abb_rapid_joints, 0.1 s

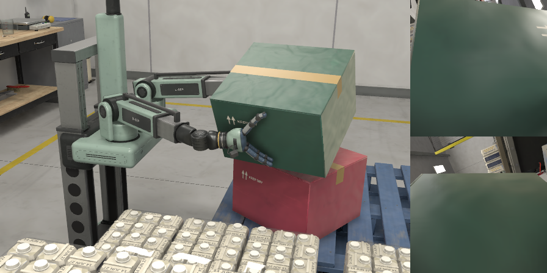R joints 33 90 85 102 -34 99, 721 -441 1051, 99 2 11, 9 32 -94, 126, tips 0 -102 126, 12 102 129, -12 102 129. L joints -5 97 246 89 -51 78, 846 -99 1119, 54 -84 6, -28 -12 95, 126, tips 0 102 126, 12 -102 129, -12 -102 128. Torso joints 521. Camera 909 -1979 1627, -25 91 -35, 97 26 0
T_ROB_R: MoveAbsJ [32.8,89.8,84.8,101.6,-34.3,98.8], vmax, fine, tool0;
T_ROB_R: g_MoveTo 126.1;
T_ROB_R: Set_thumb [0.0,-101.5,126.4];
T_ROB_R: Set_index [11.5,101.8,128.9];
T_ROB_R: Set_middle [-11.5,101.8,128.9];
T_ROB_L: MoveAbsJ [-5.4,96.7,246.5,89.0,-51.4,78.1], vmax, fine, tool0;
T_ROB_L: g_MoveTo 126.1;
T_ROB_L: Set_thumb [0.0,101.7,125.6];
T_ROB_L: Set_index [11.5,-102.3,128.7];
T_ROB_L: Set_middle [-11.5,-102.3,128.5];
Set_torso [521.2];

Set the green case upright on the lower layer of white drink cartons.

T_ROB_R: MoveAbsJ [38.8,91.4,80.4,95.9,-38.8,100.2], vmax, fine, tool0;
T_ROB_R: Set_thumb [0.0,-105.5,122.8];
T_ROB_R: Set_index [11.5,101.3,129.1];
T_ROB_R: Set_middle [-11.5,104.0,126.8];
T_ROB_L: MoveAbsJ [-12.8,98.1,233.7,85.7,-44.9,83.0], vmax, fine, tool0;
T_ROB_L: Set_thumb [0.0,101.8,125.1];
T_ROB_L: Set_index [11.5,-102.5,128.5];
T_ROB_L: Set_middle [-11.5,-100.9,129.7];
Set_torso [522.8];
